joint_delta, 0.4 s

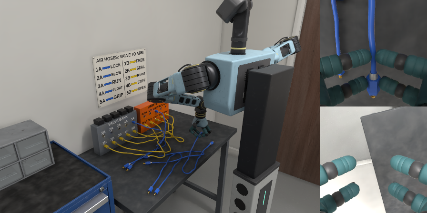R joints 32 107 -53 136 86 -65 -55, 299 -371 1033, 0 1 -100, 0 100 1, 34, tips 19 -25 110, 19 25 110, -19 25 110, -19 -25 109. L joints 67 5 -113 98 63 -71 -58, 283 -51 872, 0 0 -100, 95 33 0, 3, tips 19 9 109, 19 -10 109, -19 -14 108, -19 14 109. Torso joints 833. Base. Camera -510 862 1549, 73 -57 -37, -62 -78 -2

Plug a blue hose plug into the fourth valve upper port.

R500500500500500500501501t500500499i500500500m500501499r500499500 L534546588506556440639497t500496497i500505497m500503498r500496498 B500500500
